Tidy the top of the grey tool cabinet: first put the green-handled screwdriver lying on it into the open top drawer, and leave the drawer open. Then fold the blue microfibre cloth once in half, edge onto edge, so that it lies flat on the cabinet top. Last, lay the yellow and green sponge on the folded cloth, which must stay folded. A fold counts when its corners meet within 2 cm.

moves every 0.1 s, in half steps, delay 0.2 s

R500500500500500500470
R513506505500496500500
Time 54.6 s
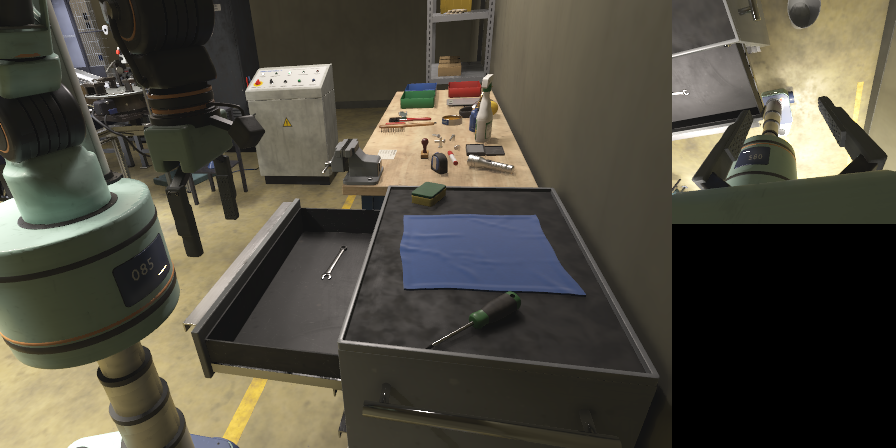C527 R454556360500600500477500403080e396439409

R536518513500492500500
R567532523500486500500
R596546532498480500500
R613554539498476500500
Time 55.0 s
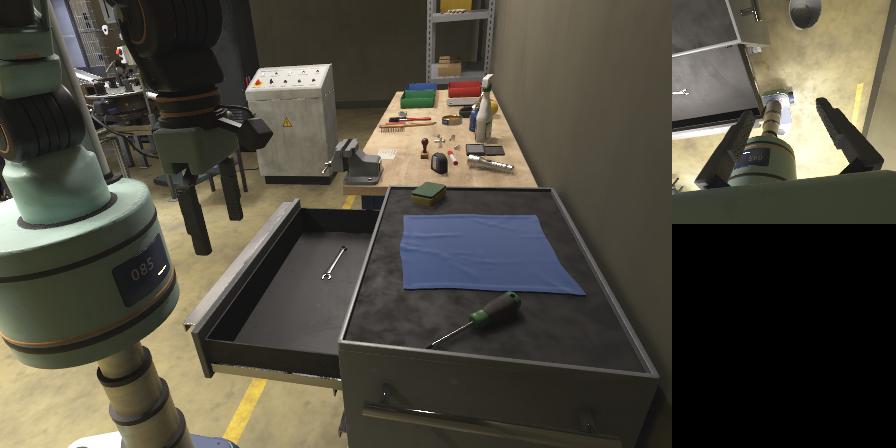C527 R457557361500600500479500402064e397440409

R622560543498474500500
R626560544500474500500
R626562544500474500500
R628562544500474498500
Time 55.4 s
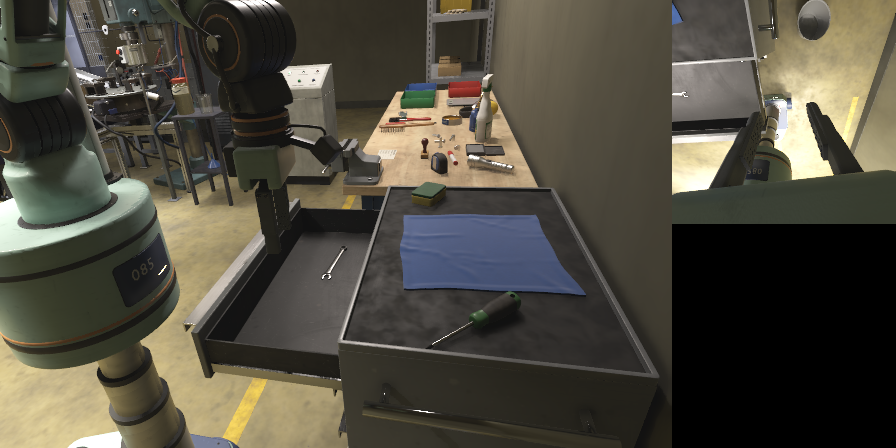C527 R475566367500600499492499400050e409447406

R626562544498474498500
R626562544498474498500
R626562544498474498500
R628562544498474500500
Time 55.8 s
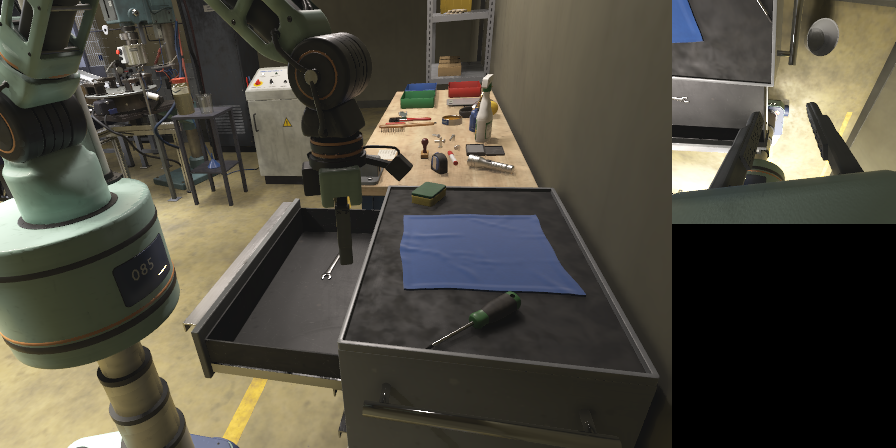C527 R495576374500600499506499400050e424458405

R628562544498474498500
R628562544500474498500
R626562544500474498500
R624562542500474500500
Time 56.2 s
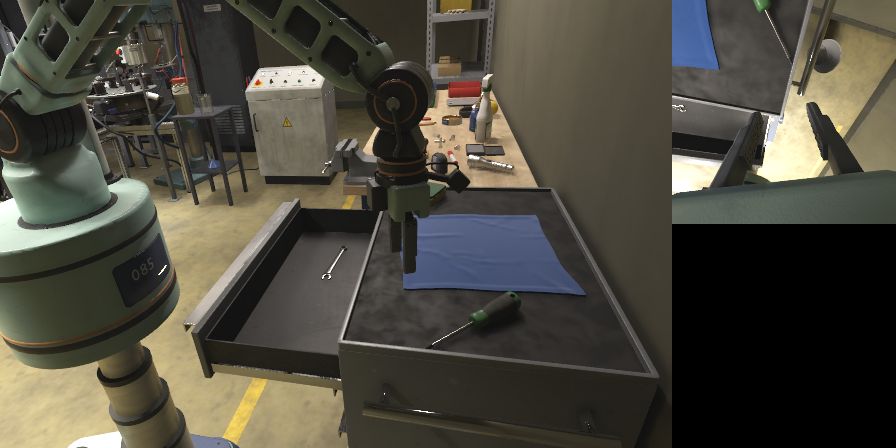C527 R515586381500600499520499402050e437473406

R624564542498474500500
R609572539498476498500
R586584530498480498500
R556588519
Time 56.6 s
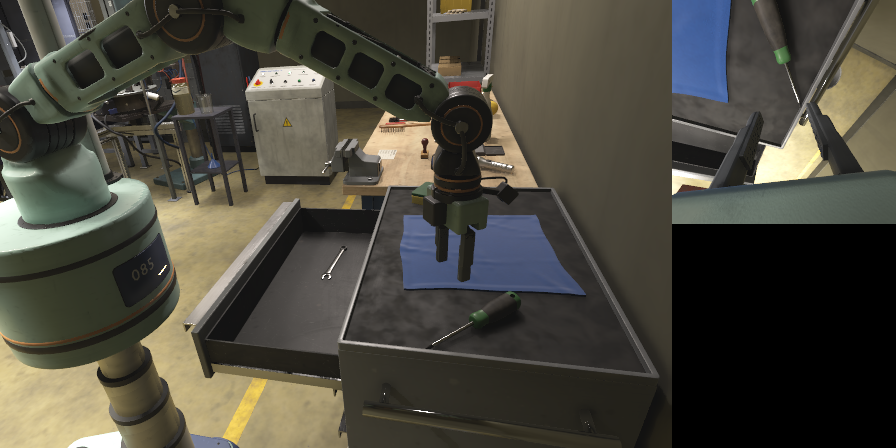C527 R535596387500600499534499406050e450494408

R529584509
R511562504500498498500
R506538503
R505518505
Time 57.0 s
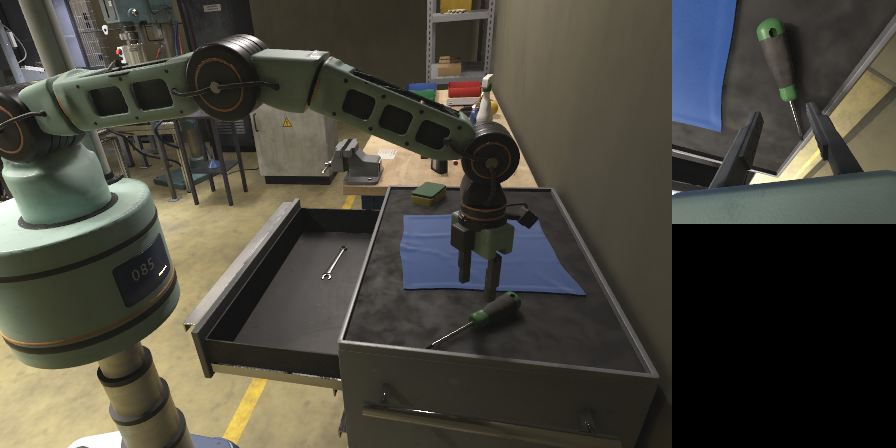C527 R544609390500600498540498408050e456517410

hold
hold
hold
hold
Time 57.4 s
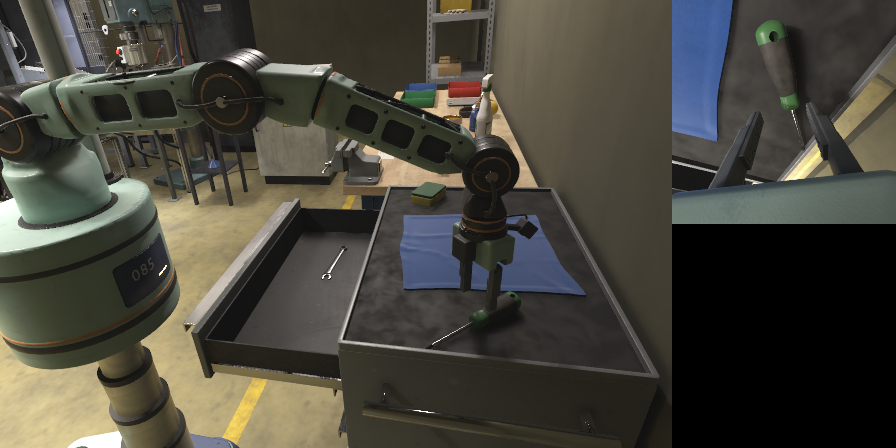C527 R545613391501600499541498409050e457522410

R499500496500500500500
R499502496500498500500
R501516492502492498500
R504534491505488497500
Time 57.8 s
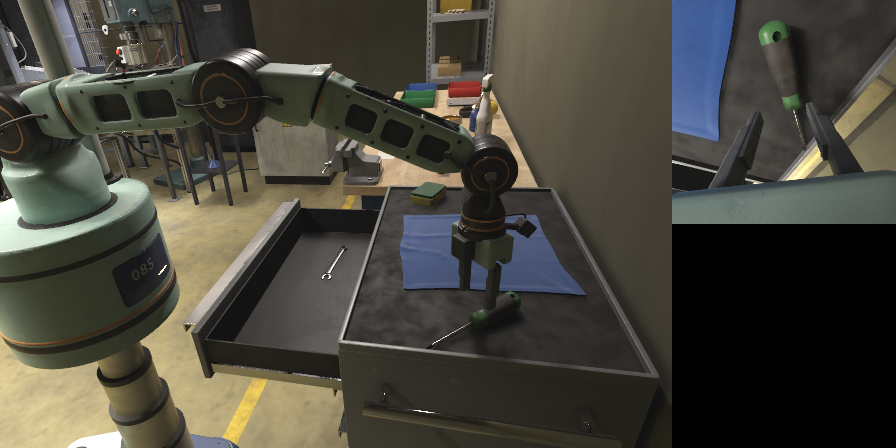C527 R545613391501600499541498409050e457522410

R503546493505488495500
R503548496
R500548498502496498500
R502542500
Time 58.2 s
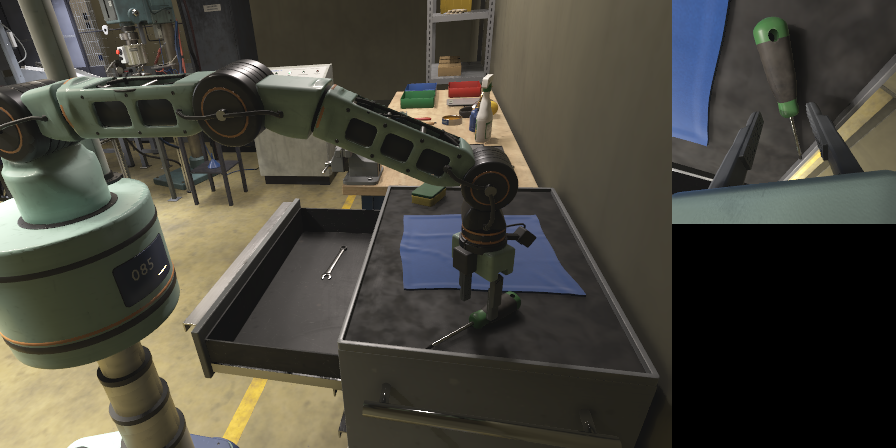C527 R545618390502600501546499411050e457526409

R502530500
hold
hold
hold
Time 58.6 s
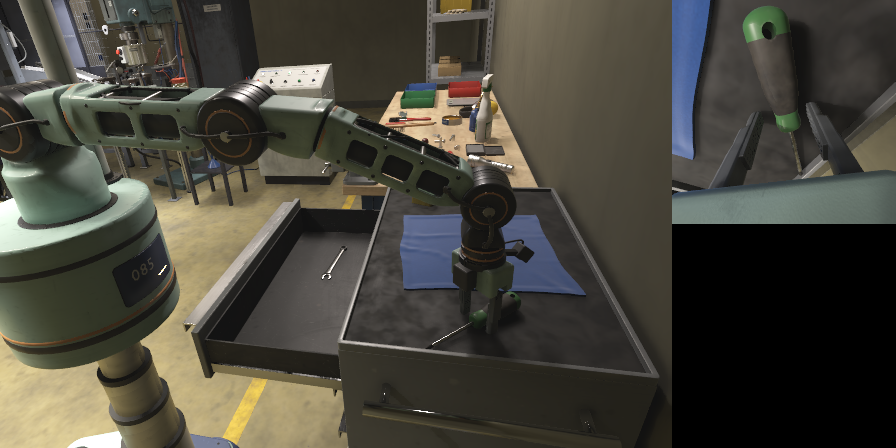C527 R546624390503600501547500412050e457534409

R498500500500500500468
hold
hold
hold
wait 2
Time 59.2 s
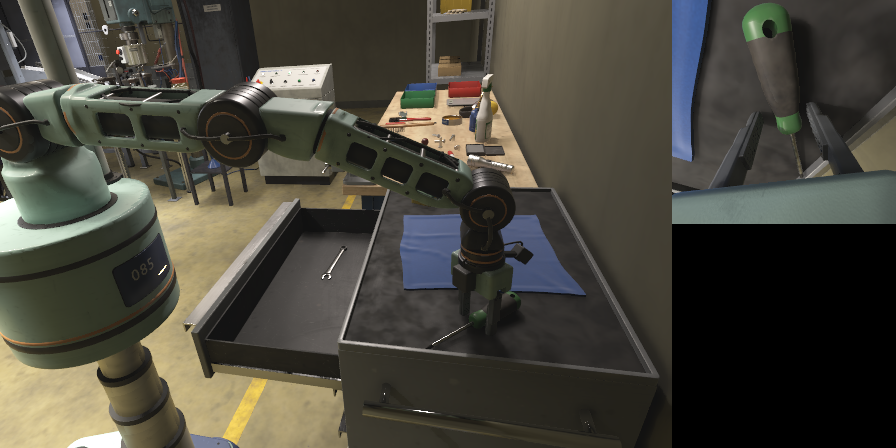C527 R546625390503600501547500412050e457534409

hold
R500486500
R500468500
R500444500500500498490
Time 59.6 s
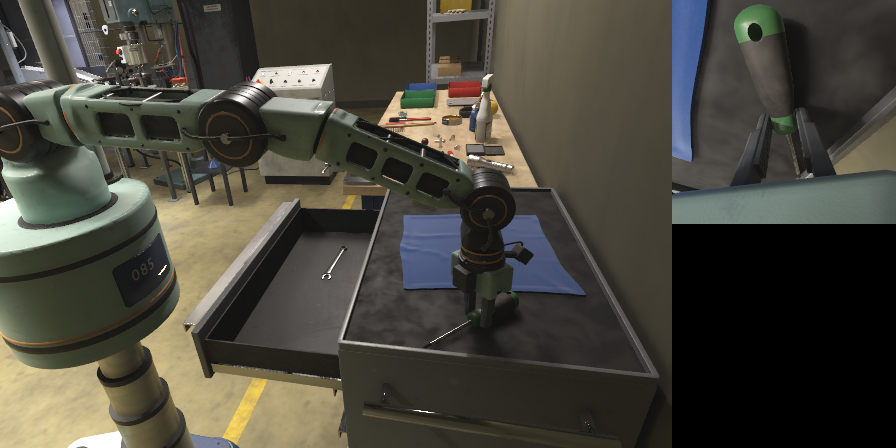C527 R546625390503600501547500412026e457534409

R498426500
R496422499
R496428499
R498446500
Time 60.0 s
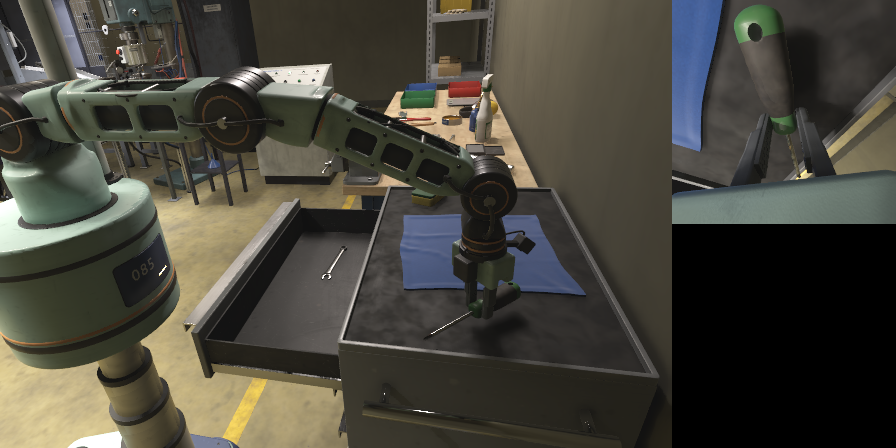C527 R546618389503600502547500412026e457527408

hold
hold
hold
R498496502
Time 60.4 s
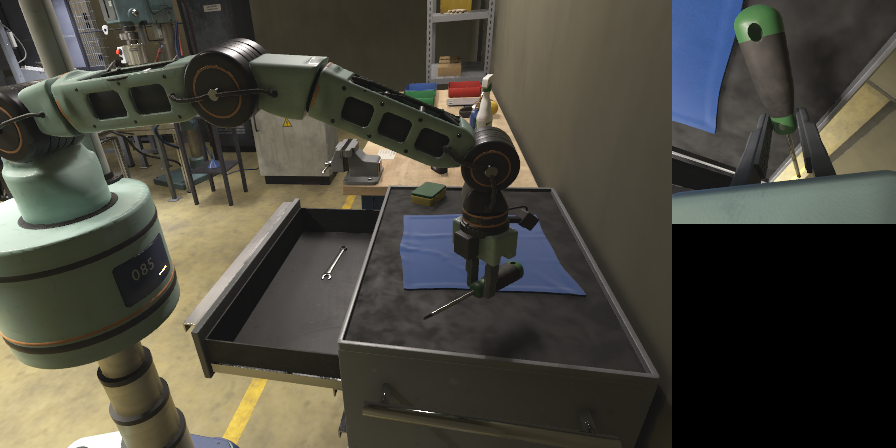C527 R546609389504600502547500412026e456519408

hold
hold
R493496505
R479498516
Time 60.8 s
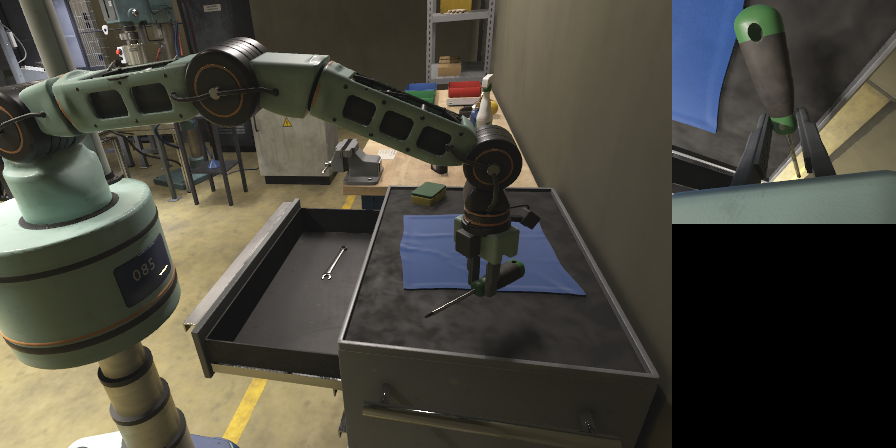C527 R546609390503600502547500412026e456518408

R459498535
R431494562
R409492583
R398494599
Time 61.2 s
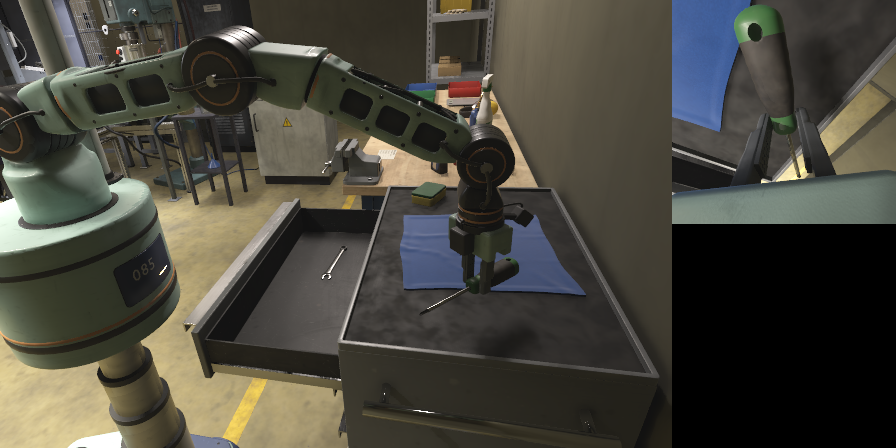C527 R543609392503600502547500412026e455513409

R392494608
R388494609
R388494609
R388496607
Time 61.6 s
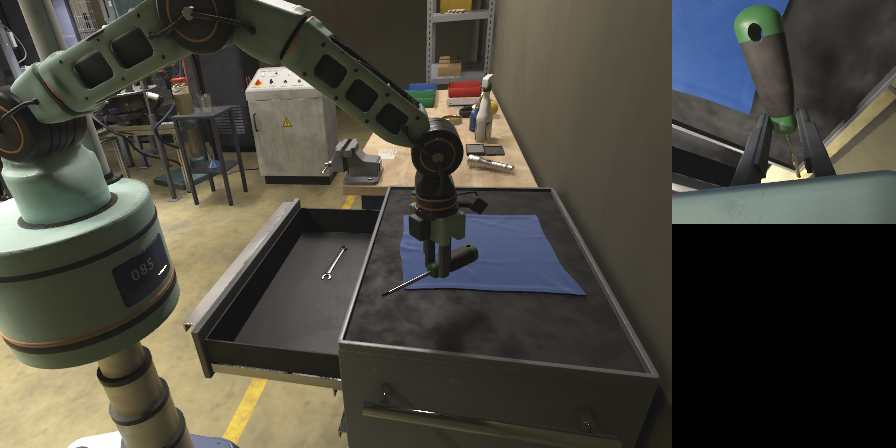C527 R529608406504600501547499412026e450492414

R391494606
R389494605
R389494605
R389494605
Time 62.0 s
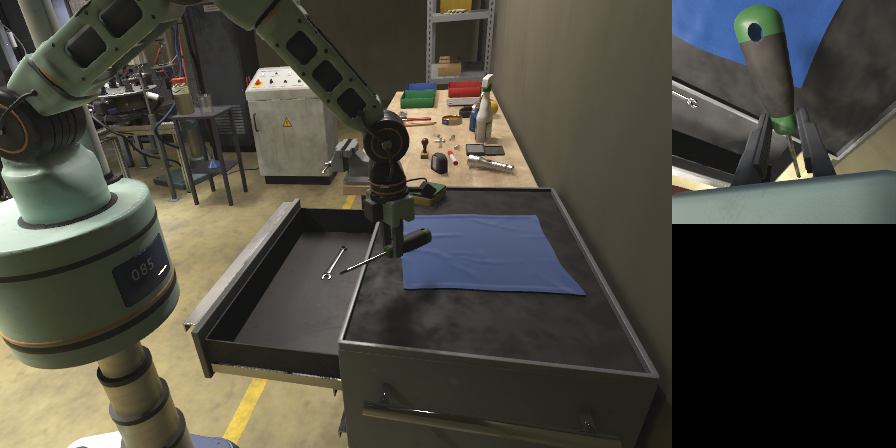C527 R512607423504600501547499412026e445478423

R389494605
R389496605
R391502604
R396524599
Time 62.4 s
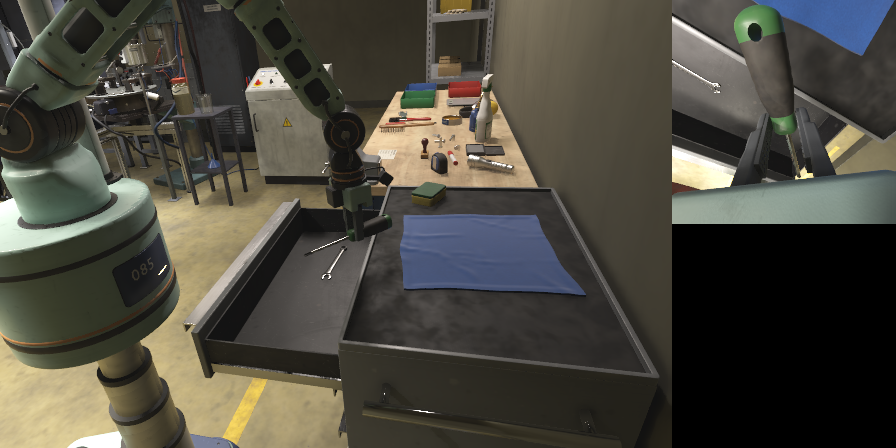C527 R494607440504600502547500412026e439468434

R408552589
R431588566
R455618543
R476636522
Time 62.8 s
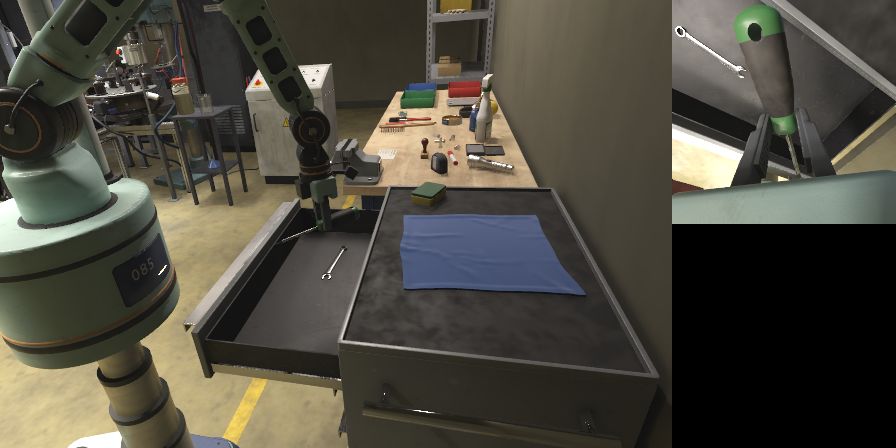C527 R478610456504600501547500412026e435465445

R488646508
R493648503
R496646501
R498634500
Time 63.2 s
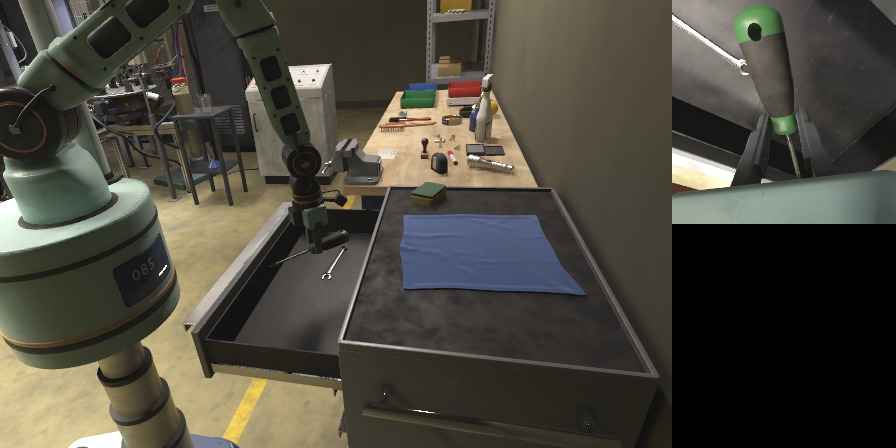C527 R473630461503600501547500412026e444479453

R498614500
R500588500500500500500
R500564500
R500538500
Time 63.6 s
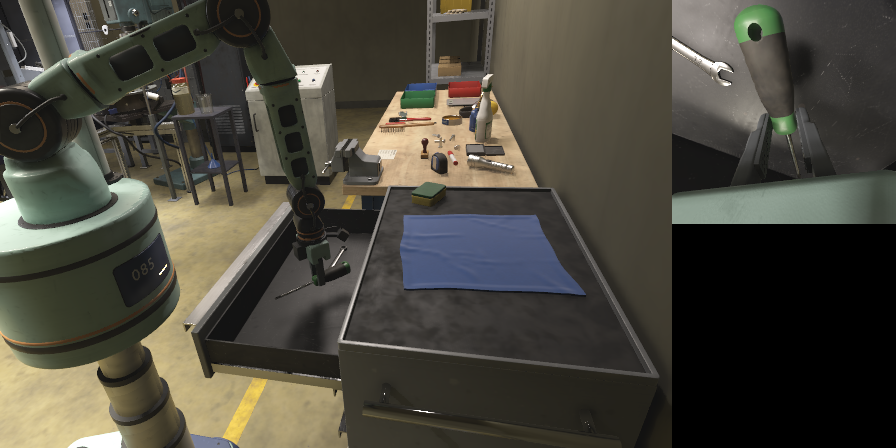C527 R472652461503600501547500412026e453499455

hold
hold
hold
hold
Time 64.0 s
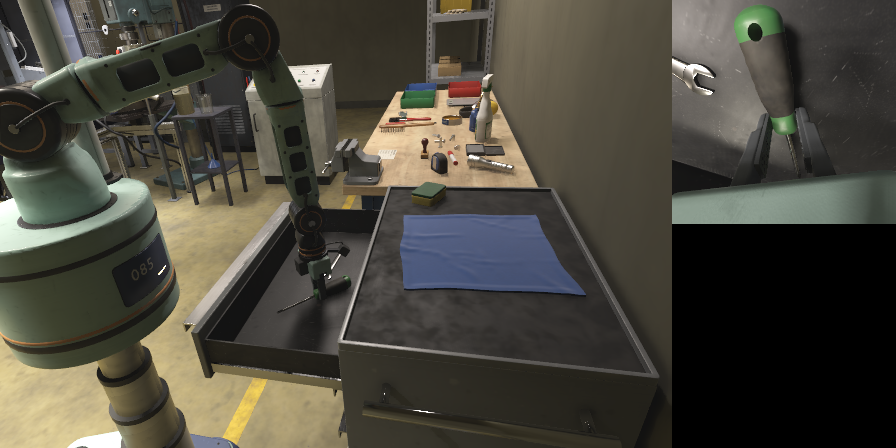C527 R472660461503600501547500411026e455507456

hold
R500500502500498500510
hold
R500498500
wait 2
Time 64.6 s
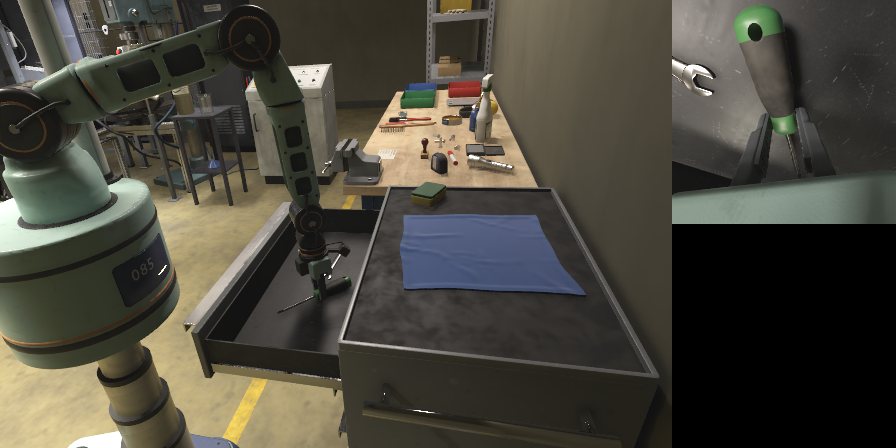C527 R472660461503600501547500412027e455507456

hold
R500500500
hold
hold
hold
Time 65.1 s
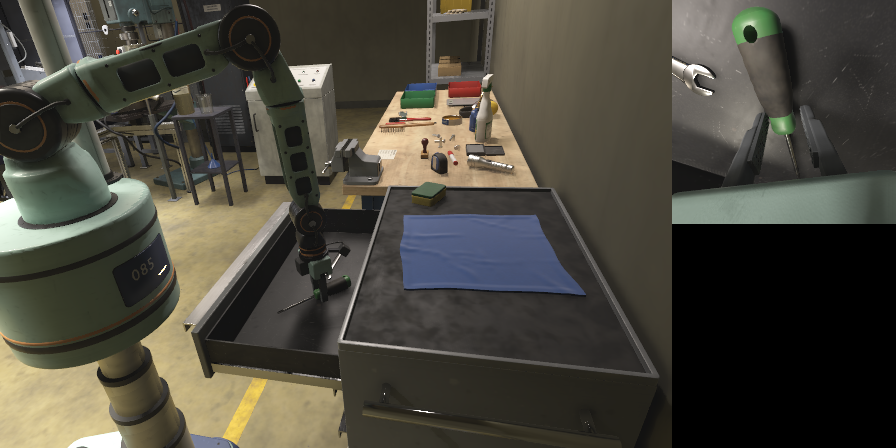C527 R472660461503600501547500412036e455506456

R500474500500502500500
R500446500500504500500
R500410500500512500500
R498384500500518500500
R498368500500524502500
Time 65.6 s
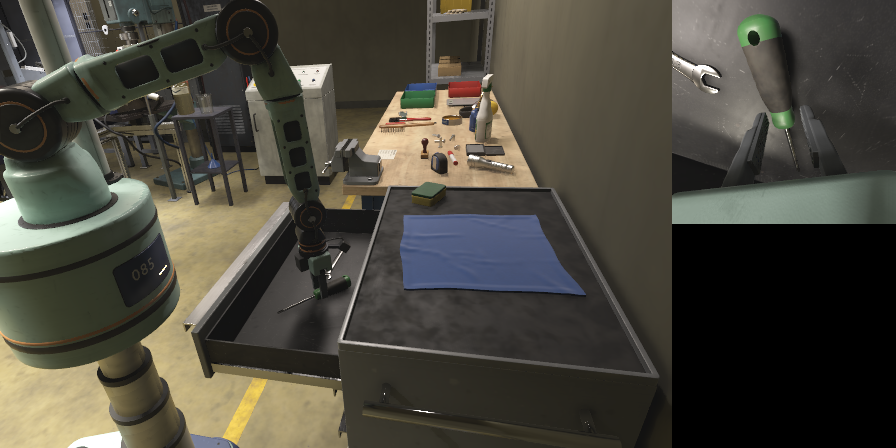C527 R473656461503600501546500411036e454504456

R498360500500526502500
R498358500500528502500
R502358502500528502500
R514364511500530502500
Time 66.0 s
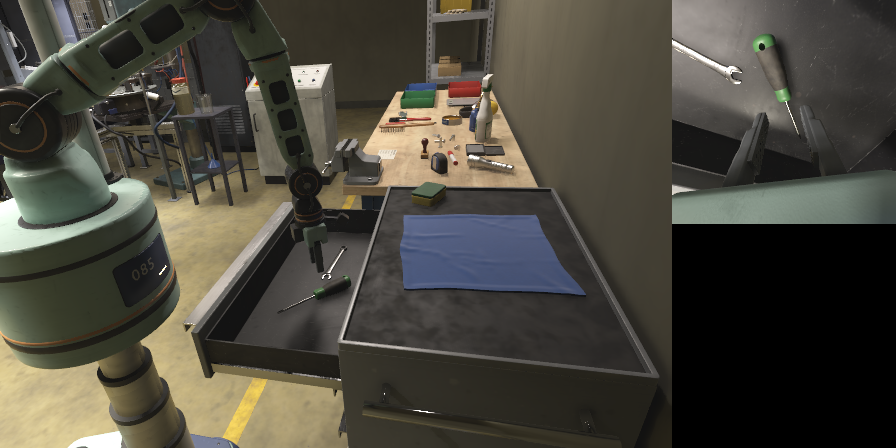C527 R473635461503600501535500406036e448486455

R537376521500530502500
R570412538500530502500
R596448553500526502500
R615480562500524502500e517542548
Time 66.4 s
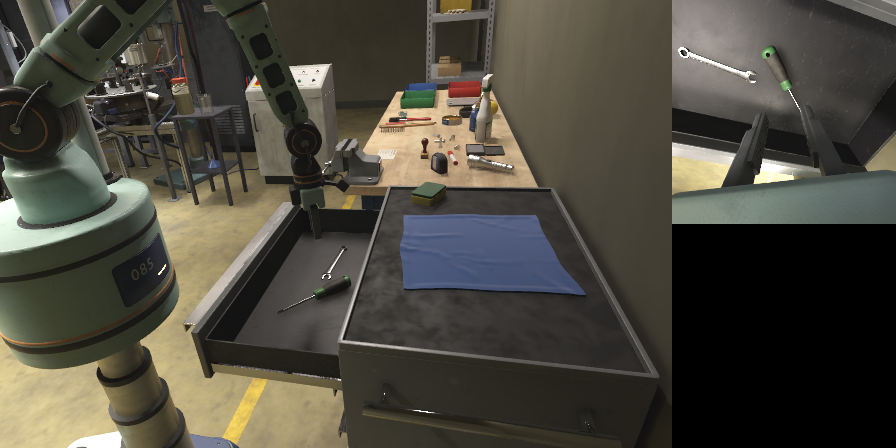C527 R476614463502600501519500402036e437469455

R622498566500520502500e531564551
R626506566500520502500
R623508572500518500500
R623508570500520500500
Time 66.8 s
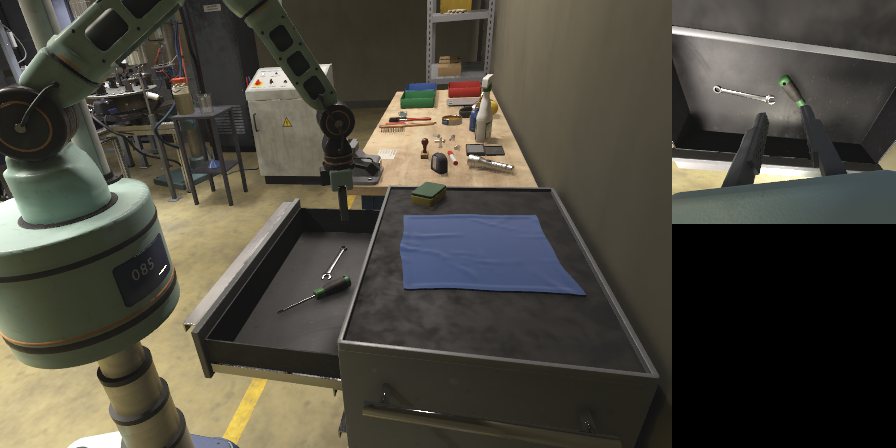C527 R493610472501600500506500400036e437472461

R623510572500518500500
R624508568500518500500
R620508565500518500500
R603508556500516498500
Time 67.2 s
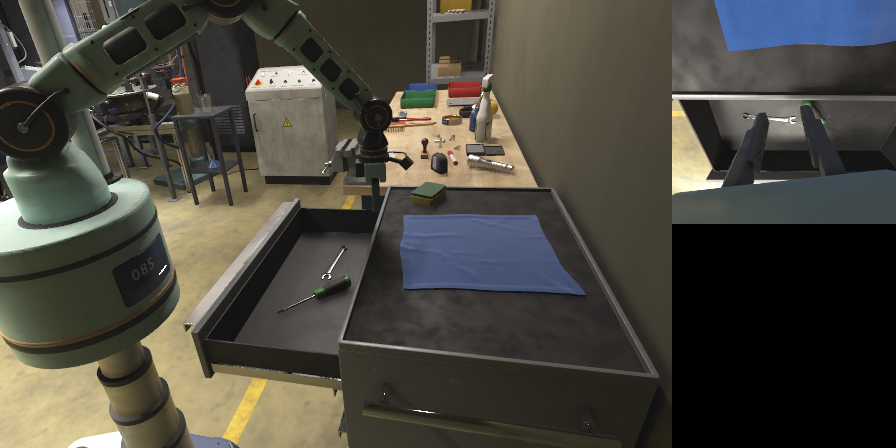C527 R513612483500600500495500400036e444486468

R583506546500514498500
R552504528
R528502515
hold
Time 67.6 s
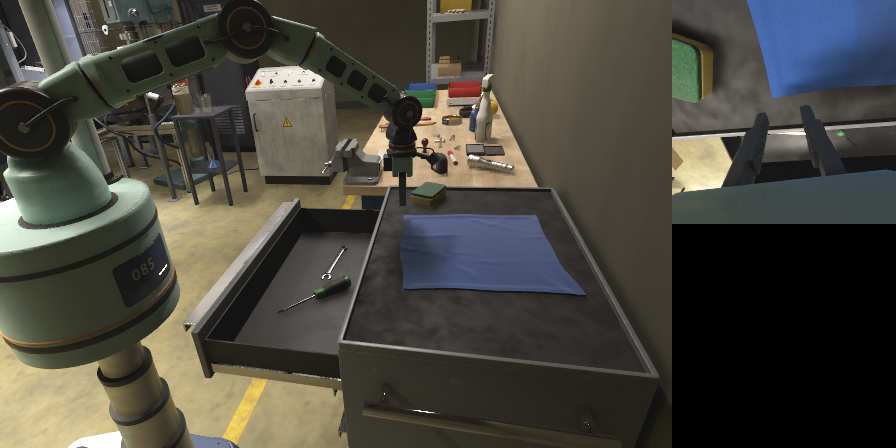C527 R529613492500600499487499401036e450504471

hold
R500498500
hold
hold
hold
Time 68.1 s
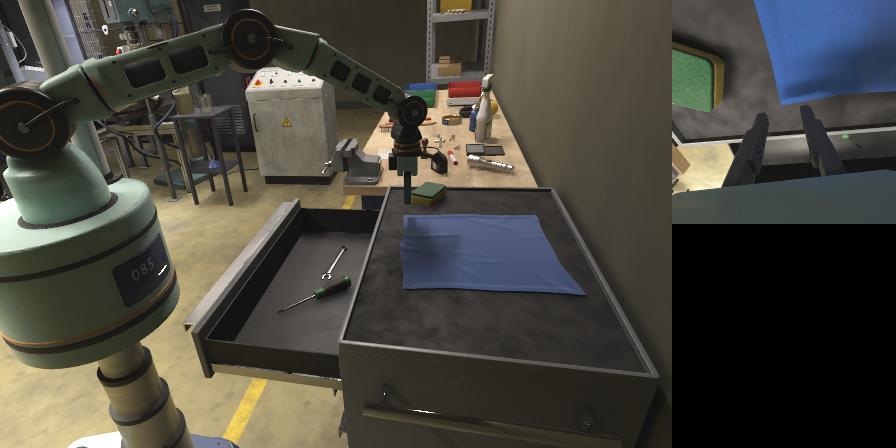C527 R532613493500600500486500401036e451509472

hold
hold
R498496500
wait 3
R500500500
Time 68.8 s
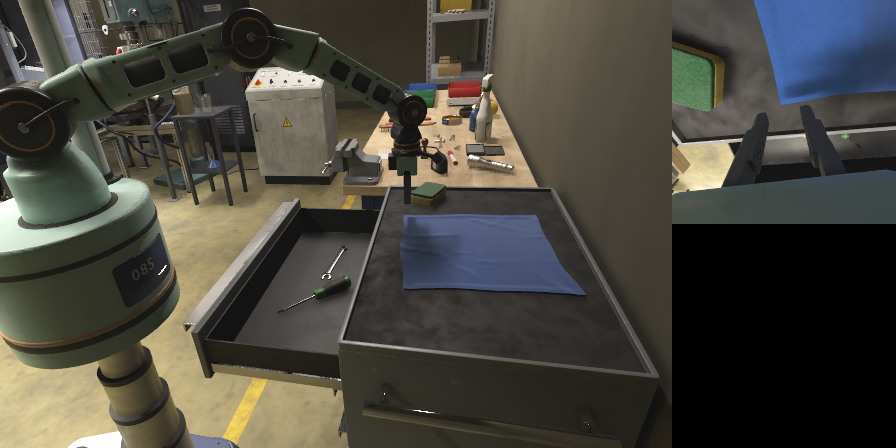C527 R531613493500600500486500401036e451509472

hold
R501512496
R502532490
R500548488
R500556490
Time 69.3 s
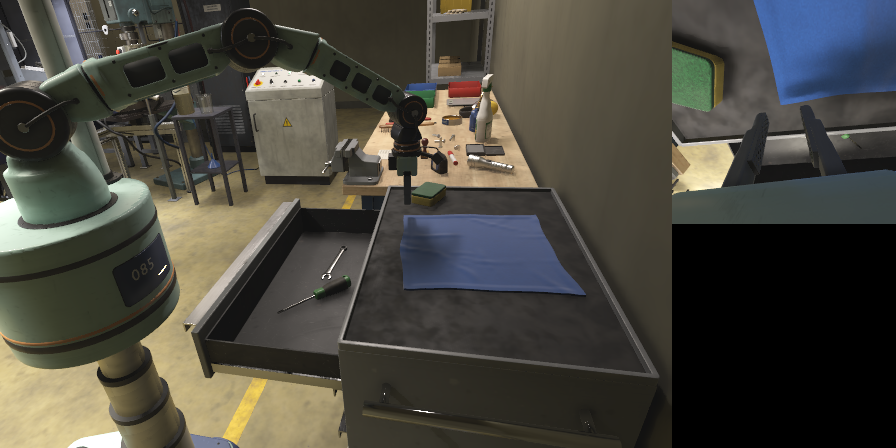C527 R531614493500600500486500401036e451509472

R499552494
R498548498
R500540498
R500524500
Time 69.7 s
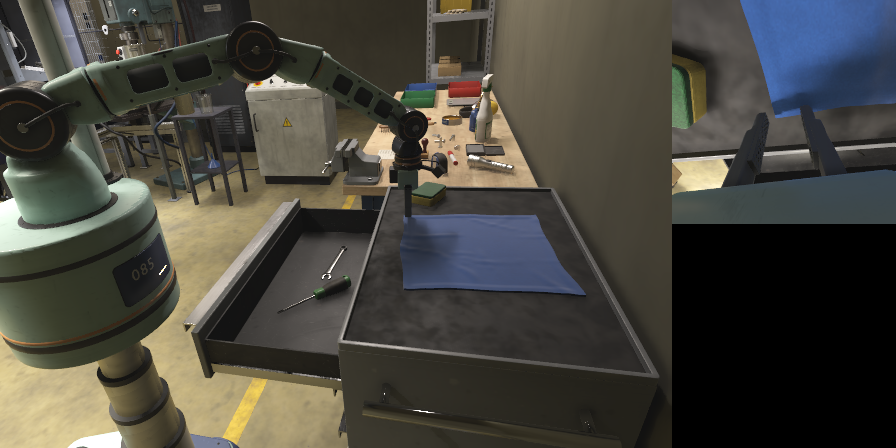C527 R532622491500600500486500401036e452514471

hold
hold
hold
R498512500502500500465
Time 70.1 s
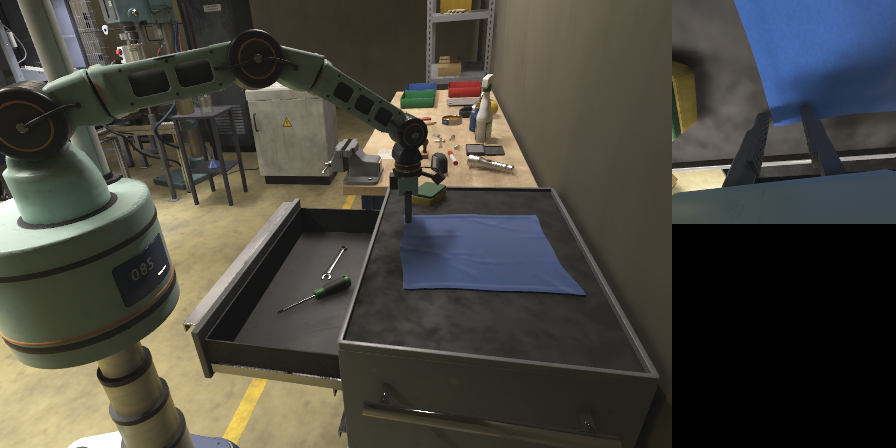C527 R532625491501600500486500401035e453518471

R498518500
hold
R498518498
R499516504
